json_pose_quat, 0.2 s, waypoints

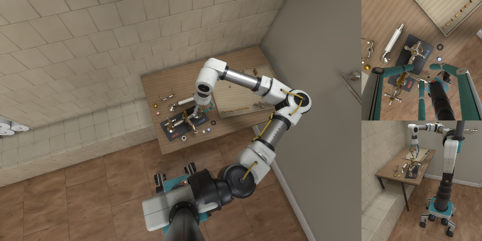R 425 -240 953, 0 0 -100, -99 -17 0, 48, tips 0 -31 199, 26 15 200, -26 15 200. Base. Camera 83 -27 1816, 34 -10 -93, -30 -95 0
{"arm": {"position": [0.425, -0.240, 0.953], "rotation": [0.000, 0.763, -0.646, 0.001], "gripper": 0.048, "thumb": [0.000, -0.031, 0.199], "index": [0.026, 0.015, 0.200], "middle": [-0.026, 0.015, 0.200]}, "base": [0.000, 0.000, 0.000]}

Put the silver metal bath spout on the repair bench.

{"arm": {"position": [0.444, -0.186, 0.970], "rotation": [0.000, 0.757, -0.653, 0.000], "middle": [-0.027, 0.015, 0.200]}, "base": [0.000, 0.001, 0.000]}
